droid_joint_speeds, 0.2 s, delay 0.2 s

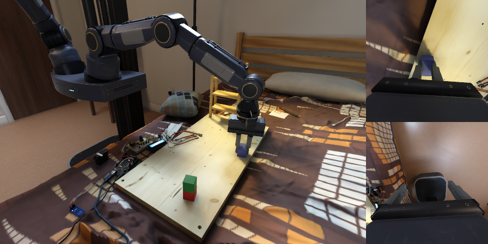R joints -44 41 -14 88 -8 64 36, 445 23 304, 0 0 -100, 0 -100 0, 110. L joints 93 64 -5 36 8 61 -80, 10 809 36, 1 0 -100, 30 -95 0, 21. Torso joints 405. Camera 578 958 425, -73 -51 -45, -57 82 -1

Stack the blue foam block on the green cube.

[0.00, 0.00, 0.00, 0.00, 0.00, 0.00, 0.00, 0.00, -0.01, -0.05, 0.00, 0.05, 0.00, 0.00, 0.00, 0.83, 0.000]
